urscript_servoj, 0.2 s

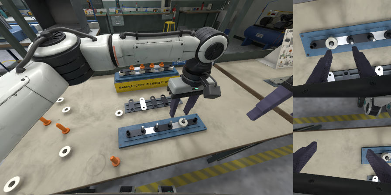R joints 110 84 -79 120 -72 115 -140, 315 -390 198, 0 0 -100, 0 100 0, 128. L joints 100 -10 -88 76 99 -92 98, 386 -135 111, 0 -1 -100, -21 98 -1, 52. Torso joints 328. Base. Camera 150 0 448, 69 0 -72, 0 -100 0
servoj([1.9156, 1.4688, -1.3773, 2.0897, -1.2509, 2.0106, -2.4450]) # right
rq_move(0) # right
servoj([1.7438, -0.1832, -1.5413, 1.3189, 1.7337, -1.6039, 1.7163]) # left
rq_move(152) # left
set_torso([0.328])
set_base([0.000, 0.000, 0.0000])

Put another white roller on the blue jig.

servoj([1.7334, -0.0277, -1.5320, 1.4783, 1.7310, -1.6162, 1.7226]) # left
rq_move(144) # left
set_base([0.000, 0.000, 0.0003])
